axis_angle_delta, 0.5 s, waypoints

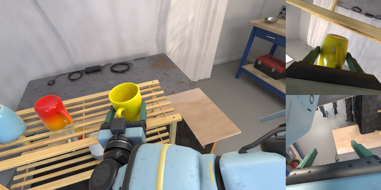R 299 14 496, 0 0 -100, 0 100 0, 110. L 258 678 370, 93 -36 2, 36 92 -14, 83. Camera -88 713 702, 75 -18 -64, -29 -95 -7

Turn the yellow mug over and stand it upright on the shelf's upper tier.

right position: 0.0 0.0 0.0
left position: 3.2 -2.3 -1.1; rotation: 0.92 -0.35 -0.15 8.0; gripper: 7.3
